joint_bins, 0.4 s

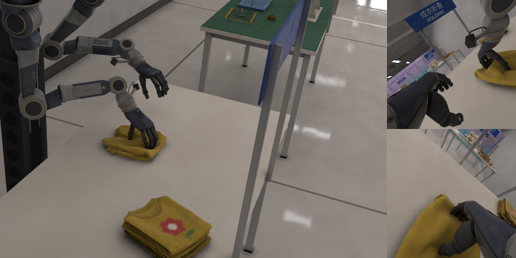R joints -15 8 -27 90 -21 -71 45, 434 4 20, -3 0 -100, 100 0 -3, 81, tips 15 -2 125, 21 94 125, 4 95 125, -12 90 121, -28 90 109. L joints 17 -30 13 118 66 -53 -71, 368 218 107, 43 -16 -89, -83 30 -46, 70, tips 15 -5 124, 21 -89 125, 4 -89 125, -13 -90 121, -27 -91 108. Torso joints 655. Base. Camera 1166 -1484 1051, -29 82 -50, 91 39 11

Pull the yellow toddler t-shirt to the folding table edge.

128 130 128 125 130 129 127 215 128 128 128 128 128 128 128 128 128 128 128 128 128 128 128 128 131 127 126 125 128 130 186 128 128 128 128 128 128 128 128 128 128 128 128 128 128 128 128 42 128 128
